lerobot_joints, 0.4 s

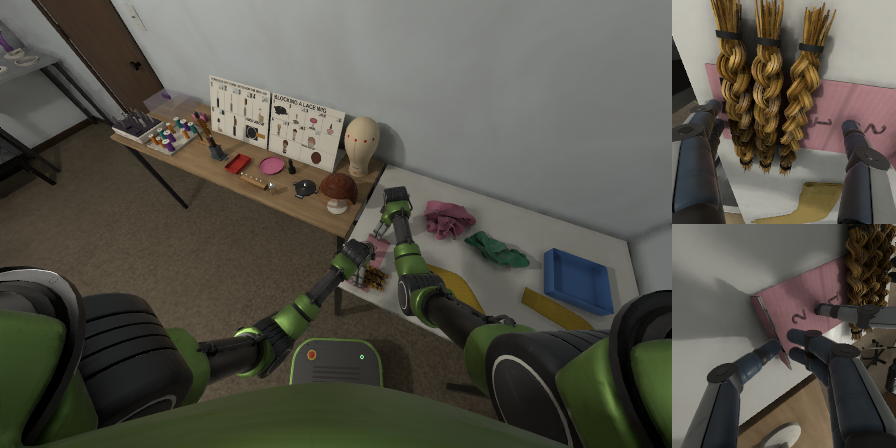R joints -4 24 68 -11 -80 -134, 586 -167 802, -31 27 -91, -69 59 42, 7, tips 0 -12 145, 12 12 146, -12 12 146. L joints -40 6 87 -4 -55 -160, 444 -102 779, -10 -12 -99, 91 -41 -4, 126, tips 0 75 146, 12 -74 146, -12 -74 147. Torso joints 652. Base. Camera 102 2 1644, 54 2 -84, 4 -100 0
{"right_j1.pos": -3.8, "right_j2.pos": 23.6, "right_j3.pos": 67.7, "right_j4.pos": -10.9, "right_j5.pos": -80.3, "right_j6.pos": -134.5, "right_grip.pos": 5, "right_thumb_x.pos": 0.0, "right_thumb_y.pos": -11.9, "right_thumb_z.pos": 145.3, "right_index_x.pos": 11.5, "right_index_y.pos": 11.6, "right_index_z.pos": 146.3, "right_middle_x.pos": -11.5, "right_middle_y.pos": 12.1, "right_middle_z.pos": 146.3, "left_j1.pos": -39.8, "left_j2.pos": 5.6, "left_j3.pos": 87.2, "left_j4.pos": -3.8, "left_j5.pos": -54.6, "left_j6.pos": -160.2, "left_grip.pos": 100, "left_thumb_x.pos": 0.0, "left_thumb_y.pos": 75.2, "left_thumb_z.pos": 145.7, "left_index_x.pos": 11.5, "left_index_y.pos": -74.1, "left_index_z.pos": 146.4, "left_middle_x.pos": -11.5, "left_middle_y.pos": -74.1, "left_middle_z.pos": 146.5, "t1.pos": 652.1, "forward.pos": 0.0, "left.pos": 0.0, "turn_left.pos": 0.0}

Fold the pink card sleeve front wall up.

{"right_j1.pos": -5.0, "right_j2.pos": 21.5, "right_j3.pos": 70.0, "right_j4.pos": -7.9, "right_j5.pos": -78.6, "right_j6.pos": -148.3, "right_grip.pos": 5, "right_thumb_x.pos": 0.0, "right_thumb_y.pos": -11.4, "right_thumb_z.pos": 145.4, "right_index_x.pos": 11.5, "right_index_y.pos": 11.6, "right_index_z.pos": 146.2, "right_middle_x.pos": -11.5, "right_middle_y.pos": 12.2, "right_middle_z.pos": 146.2, "left_j1.pos": -39.6, "left_j2.pos": 6.4, "left_j3.pos": 85.6, "left_j4.pos": -3.3, "left_j5.pos": -55.7, "left_j6.pos": -160.4, "left_grip.pos": 100, "left_thumb_x.pos": 0.0, "left_thumb_y.pos": 71.6, "left_thumb_z.pos": 147.1, "left_index_x.pos": 11.5, "left_index_y.pos": -73.6, "left_index_z.pos": 146.3, "left_middle_x.pos": -11.5, "left_middle_y.pos": -74.3, "left_middle_z.pos": 146.2, "t1.pos": 651.7, "forward.pos": 0.1, "left.pos": 0.2, "turn_left.pos": 0.0}
